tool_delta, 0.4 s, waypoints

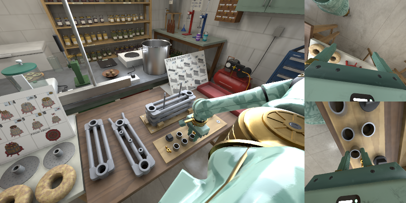R 217 554 362, 0 100 -1, -45 0 89, 32. L -435 290 -220, 1 100 0, -69 1 -73, 110. Base. Head -46 40. Camera 579, 0 65 76, 100 0 0

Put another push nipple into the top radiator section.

R500500488500500500468 L500500500 B500500500
